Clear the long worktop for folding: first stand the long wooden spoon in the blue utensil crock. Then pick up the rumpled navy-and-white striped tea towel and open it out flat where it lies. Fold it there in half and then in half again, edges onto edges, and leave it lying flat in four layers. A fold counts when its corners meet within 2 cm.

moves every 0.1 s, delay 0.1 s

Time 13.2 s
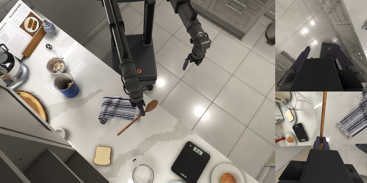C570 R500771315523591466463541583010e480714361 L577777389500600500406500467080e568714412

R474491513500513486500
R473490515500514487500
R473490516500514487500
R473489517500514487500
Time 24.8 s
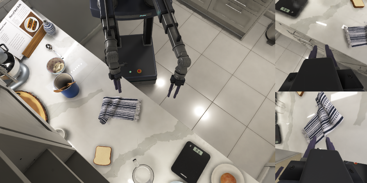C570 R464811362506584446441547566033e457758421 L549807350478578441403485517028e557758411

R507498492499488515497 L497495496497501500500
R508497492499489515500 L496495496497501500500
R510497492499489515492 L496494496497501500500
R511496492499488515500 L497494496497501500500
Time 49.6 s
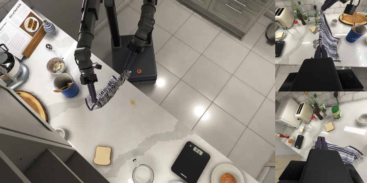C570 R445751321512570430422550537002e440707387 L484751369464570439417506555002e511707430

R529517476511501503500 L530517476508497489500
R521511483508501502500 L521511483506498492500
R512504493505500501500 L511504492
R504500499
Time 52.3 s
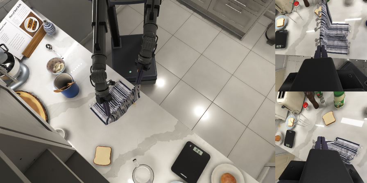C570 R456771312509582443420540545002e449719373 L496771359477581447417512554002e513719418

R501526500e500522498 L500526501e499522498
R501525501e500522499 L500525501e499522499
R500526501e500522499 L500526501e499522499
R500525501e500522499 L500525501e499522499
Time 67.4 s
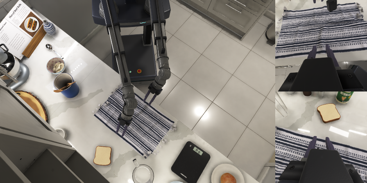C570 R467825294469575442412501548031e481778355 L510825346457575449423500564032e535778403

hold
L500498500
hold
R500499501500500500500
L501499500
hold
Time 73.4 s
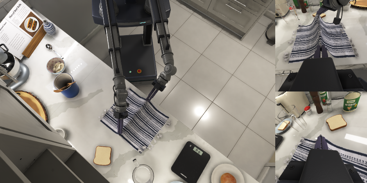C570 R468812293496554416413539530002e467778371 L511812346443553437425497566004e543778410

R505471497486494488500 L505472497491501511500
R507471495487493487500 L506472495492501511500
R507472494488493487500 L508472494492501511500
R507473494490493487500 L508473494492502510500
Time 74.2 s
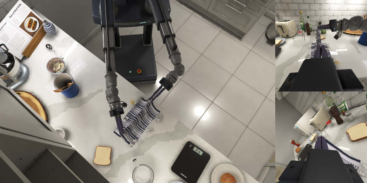C570 R474791289526520405432573497002e455778373 L517790341430519431429490570004e555778408

R511474493493491485500 L510475493495502510500
R511473492493490485500 L510475492494503510500
R510473491494490485500 L511474492494503510500
R509475492495491486500 L510477492495503510500
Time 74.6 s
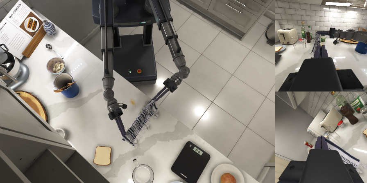C570 R478781286540504408450584482002e451778368 L521780337426503433433486573004e561778403

R508480495496492488500 L508481494497502508500
R505486498497495493500 L505487497498502505500
R502492500498498497500 L502493500
L500497501499500501500
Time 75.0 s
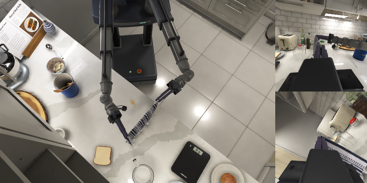C570 R481774283549492413466590473002e449778362 L525773334424492436438483576004e565778399

hold
hold
hold
hold
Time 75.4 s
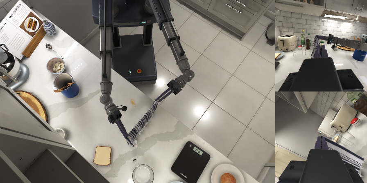C570 R481773283550491414467590472002e449778362 L525773334424491436438483576004e565778399

hold
hold
hold
hold
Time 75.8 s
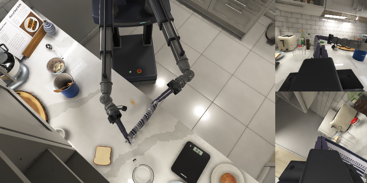C570 R481773283550491414467590472002e449778362 L525773334424491436438483576004e565778399

hold
hold
hold
R492507507503501503500 L492507507502499497500
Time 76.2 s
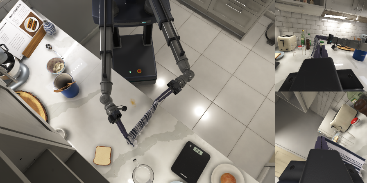C570 R481773283550491414467590472002e449778362 L525773334424491436438483576004e565778399

R483516515506503506500 L484516515504499493500
R475523522508505509500 L475524522505498490500
R471528525509506512500 L472528525507497488500
R470530526510507514500 L469530527507497487500
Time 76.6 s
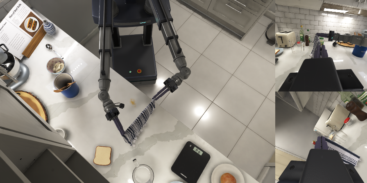C570 R474781289545504411457588482002e444778372 L517781341425503434434485574004e556778408

R470529526510508514500 L470529527507498487500
R470528526509508513500 L470529526507498488500
R470528526509508513500 L471528526508498489500
R470528525510507514500 L471527525507498489500
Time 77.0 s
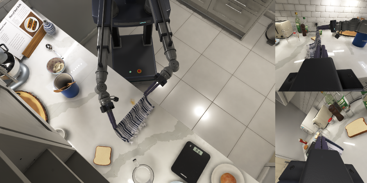C570 R462792299535521409441581497002e441778381 L506792350429521433430489571004e546778417

R471528525511507514500 L471527525507498488500
R472528524511507513500 L472528524508498488500
R472528524512506512500 L473527524508498489500
R472529524513506512500 L472527524508498488500
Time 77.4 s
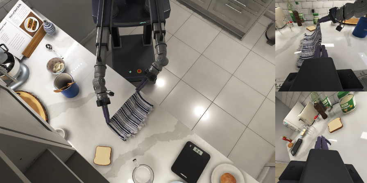C570 R450803309519540410427567514002e439778390 L493803361436540434426494567004e532778427

R473527523513506511500 L473527524508499488500
R474527522514505510500 L474527523509499488500
R475527522515504509500 L475526522510499488500
R477526520516504508500 L477525519511499489500
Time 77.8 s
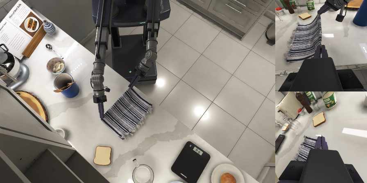C570 R438815319505558419420550532002e436778395 L481815371447558439424499565004e517778434

R479525518517503508500 L479525518512500489500
R481523516517503506500 L482524516513500489500
R483521514517503505500 L484522514513500489500
R487518511515502504500 L487517512511500491500
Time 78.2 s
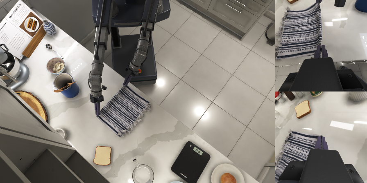C570 R429826327494576435417532545002e434778393 L472826378458576450423500564004e504778434

R491513508512501502500 L490513509509500493500
R494509507509501501500 L494509506507500495500
R496506505507501501500 L496505504504501496500
L498502503502501498500
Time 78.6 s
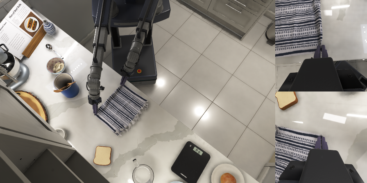C570 R424832330490586450417520552002e433778387 L468832382467586461423500564004e496778431

hold
L500499500501500500500
hold
hold
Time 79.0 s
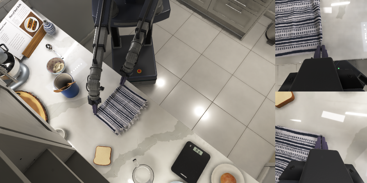C570 R424833331489587453417518553002e432778386 L467833382469587463424500564004e495778430

hold
R502494499495499500500 L502493499496500503500
R504488497490499500500 L504487498492500506500
R507481496485499499500 L507481496489500509500
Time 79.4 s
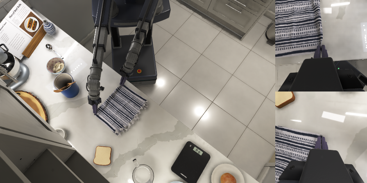C570 R424832331489586450417520552002e433778387 L467832382467586461424500564004e495778430

R509476493482498497500 L510476494488500511500
R511473492481497495500 L511473492487500513500
R512471491481497494500 L512471491487500513500
R513470490482497493500 L513470489487500512500
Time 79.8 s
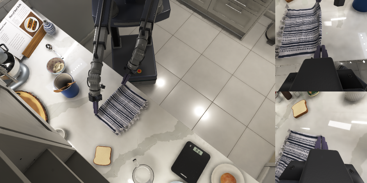C570 R428824328494572431417535543002e433778396 L471823380455572448424499565004e505778437

R514470488483496491500 L514470488488501512500
R515470487484495489500 L516470487489501512500
R516470487485494488500 L517471487490501512500
R517470486486493487500 L517471486491501512500
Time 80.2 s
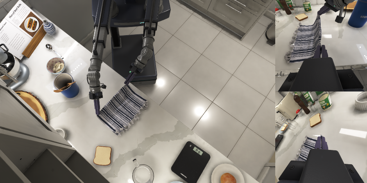C570 R434812323507553416421554528002e432778401 L477811374443553437425497566004e516778439

R518470485487493487500 L519470485491502512500
R520470483488492486500 L520470484491502512500
R522469483489492485500 L521470483491502512500
R523467482489492485500 L522468481491502512500
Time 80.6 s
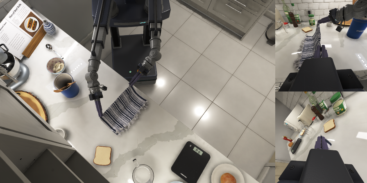C570 R442798315527532409433574506002e428778397 L486798367433531433428492568004e529778433

R525465480488492485500 L524467480491502513500
R527464478488492486500 L527466478491502514500
R530463476488492486500 L529464476491502514500
R533463473489492486500 L532464473491502514500
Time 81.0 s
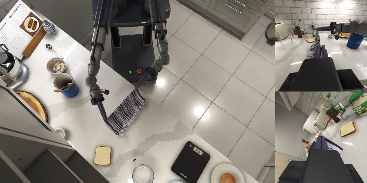C570 R453785306541510409450586487002e430778386 L497784358427509432432488572004e541778424

R535463471489492486500 L535464471492503513500
R538465469490493487500 L538466469492503513500
R539469468491494489500 L539470468493502512500
R541473467492495490500 L540474467494502510500
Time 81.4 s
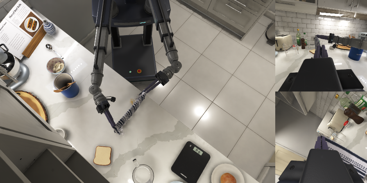C570 R466772295550491414467590472002e436778374 L510772347425490435437484576004e552778412

R540476468493496492500 L539477468495503509500
R533483474494497494500 L532483474496502507500
R523488482496499496500 L523488482497501505500
R512492491 L512492491
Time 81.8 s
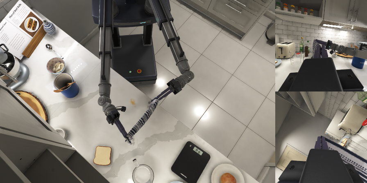C570 R483764282553476418480590461002e448778358 L526764333425476439441482579004e566778396

hold
hold
R499498502500499500500
hold
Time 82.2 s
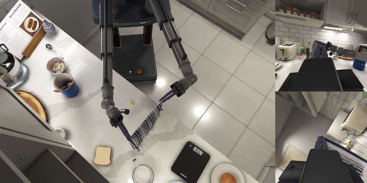C570 R486762279552474419482589459002e452778355 L529762331425473439442482580004e569778393

hold
R500498501
hold
L500498502
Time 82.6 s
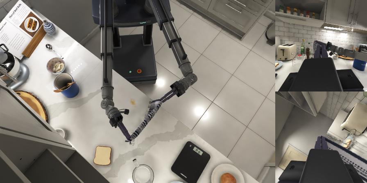C570 R486762279553474419482589459002e451778355 L529762331425473439442482579004e568778393

L500498503
hold
hold
hold
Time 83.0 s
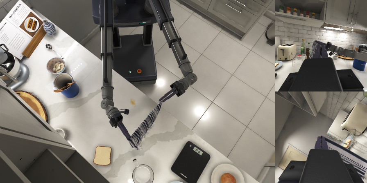C570 R486762279553474419482589459002e451778355 L529762331425473439442482579004e568778393

hold
hold
hold
hold
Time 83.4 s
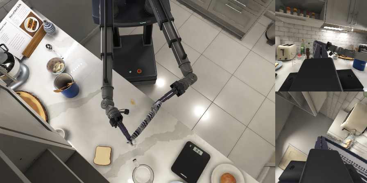C570 R486762279553474419482589459002e451778355 L529762331425473439442482579004e568778393

hold
hold
hold
hold
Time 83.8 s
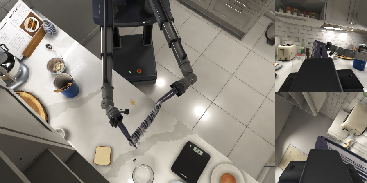C570 R486762279553474419482589459002e451778355 L529762331425473439442482579004e568778393

hold
hold
hold
hold
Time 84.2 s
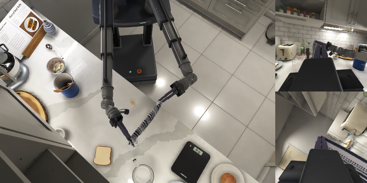C570 R486762279553474419482589459002e451778355 L529762331425473439442482579004e568778393

hold
hold
hold
hold
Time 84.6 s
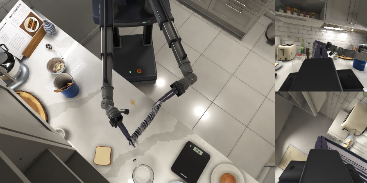C570 R486762279553474419482589459002e451778355 L529762331425473439442482579004e568778393

hold
hold
hold
hold
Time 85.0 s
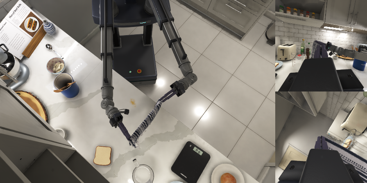C570 R486762279553474419482589459002e451778355 L529762331425473439442482579004e568778393

hold
hold
hold
hold
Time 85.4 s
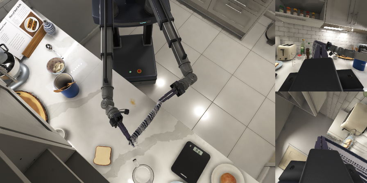C570 R486762279553474419482589459002e451778355 L529762331425473439442482579004e568778393

hold
hold
hold
hold
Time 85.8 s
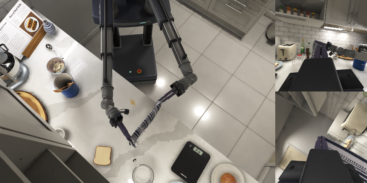C570 R486762279553474419482589459002e451778355 L529762331425473439442482579004e568778393

hold
hold
hold
hold
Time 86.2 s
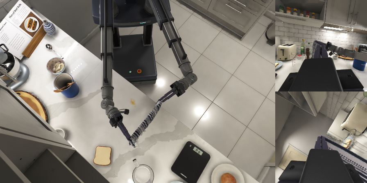C570 R486762279553474419482589459002e451778355 L529762331425473439442482579004e568778393

hold
hold
hold
hold
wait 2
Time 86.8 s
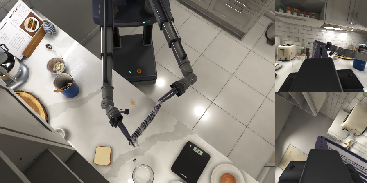C570 R486762279553474419482589459002e451778355 L529762331425473439442482579004e568778393

hold
hold
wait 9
R493507507503501503500 L493507507503500496500
R485517513507503506500 L485517513505499493500
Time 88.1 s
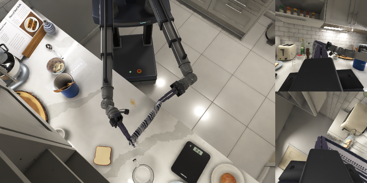C570 R486762279553474419482589459002e451778355 L529762331425473439442482579004e568778393

R476522521508504508500 L477523521506498490500
R471525525508504509500 L471526526506498489500
R467524528507505509500 L467524528506498490500
R467520529506505509500 L467520529504497491500
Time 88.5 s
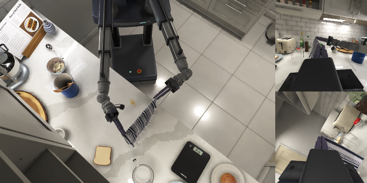C570 R477771287551489415470591470002e444778365 L520771339424489436438483577004e561778403

R466520530506505509500 L466520530504497491500
R467521529507506510500 L467520529505498491500
R467523528507507511500 L467523528506498490500
R468525527508507512500 L468525528506498489500
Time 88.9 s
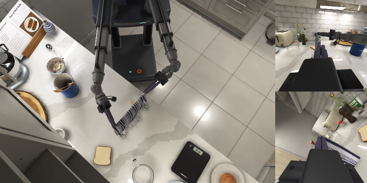C570 R462780299545503411456588481002e436778380 L506780351426502433433486573004e547778417

R469527527509507513500 L469527528507498488500
R471529526510508514500 L471529526508498488500
R474530523511508514500 L473529523509498488500
R476530520512508514500 L477529520509498488500
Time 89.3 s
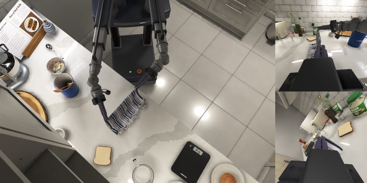C570 R449792310533521408439579497002e431778393 L492792362430521432429491570003e534778430

R479530517512508515500 L480529518509498488500
R482528515512508515500 L483528516509498488500
R484528514513507514500 L484527514509499488500
R485528514514507513500 L484527513509499488500
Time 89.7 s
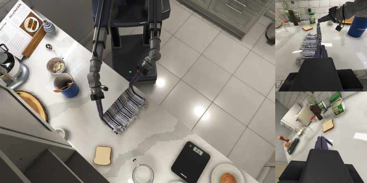C570 R440804318516541410425564516002e432778399 L483804369438541433425494566003e523778436

R485528513515507512500 L484527513510499488500
R484527513516506511500 L485527514511499488500
R483528514517505509500 L484527514512500488500
R483527515518504508500 L484527514513500488500
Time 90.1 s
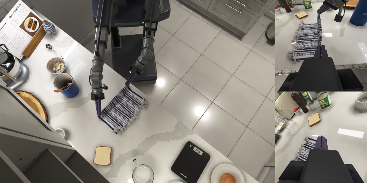C570 R433816323499560420418545535002e435778398 L476816375447560440424498565003e513778438

R484526514519503506500 L484526514513500488500
R485525513519502504500 L485525514513500488500
R487520511517502502500 L487520512511500489500
R489515510513502501500 L490515509509500491500
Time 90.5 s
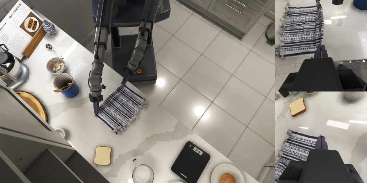C570 R426828329489578439416526548002e434778393 L469827381460578453424500564003e501778435

R493510507510501501500 L493510507507500494500
R496507505507500500500 L495507505505500496500
R498503503 L497503503503500498500
R500500502501500500500
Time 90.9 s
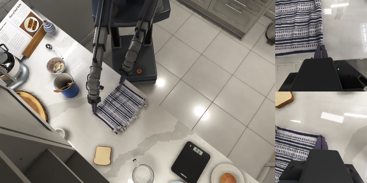C570 R422833332488587453417517553002e432778387 L465833384469587462423500564003e493778432

hold
R501499500
hold
hold
R497499503 L497499503
